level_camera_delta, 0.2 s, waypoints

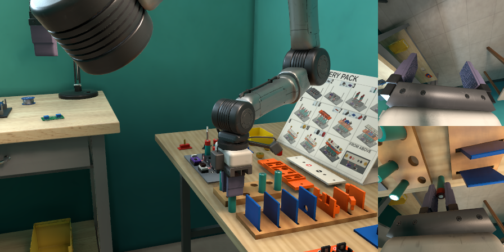R 95 380 831, 0 100 0, 30 0 -95, 18. L -229 45 714, 0 100 0, -23 0 -97, 94. Base. Camera 439, 0 26 96, 100 1 0

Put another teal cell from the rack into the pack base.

R500494500500500501490 L500500500 B500500500
